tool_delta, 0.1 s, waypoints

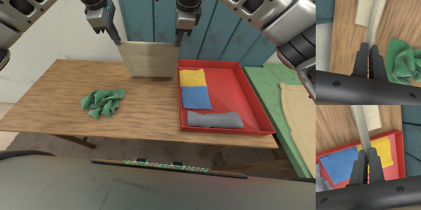R 77 215 423, -3 96 27, 6 -27 96, 5. L -160 216 438, 12 96 25, -4 26 -96, 5. Base. Head 5 58. Camera 1270, 0 85 53, 100 0 0

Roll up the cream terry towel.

R499462519513500500501 L497539519488500500501 B500500500 E497500
